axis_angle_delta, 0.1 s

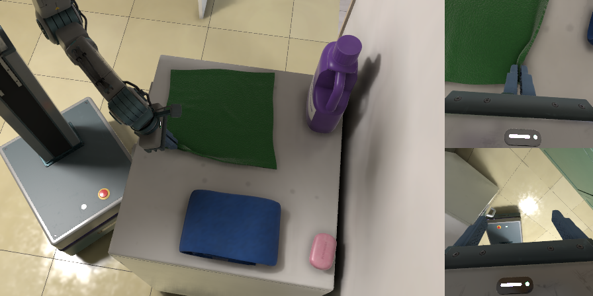R 725 -240 1084, 0 0 -100, 0 -100 0, 110. L 439 284 884, 23 30 -93, 79 -61 0, 4. Camera 902 110 1922, -33 24 -91, 59 81 0

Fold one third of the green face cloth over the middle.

right position: -0.1 0.0 0.0; rotation: -0.50 -0.81 -0.30 0.1
left position: -3.1 1.9 1.0; rotation: 0.56 0.74 0.38 0.1; gripper: 0.3
